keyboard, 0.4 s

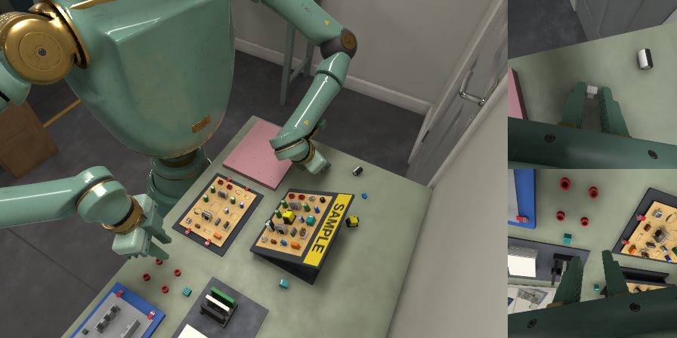R -180 663 313, 34 94 0, 1 0 100, 26. L 213 764 632, 59 73 34, 50 0 -87, 20. Base. Camera 1585, 1 79 62, 100 -1 0

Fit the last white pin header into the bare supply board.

L> f3
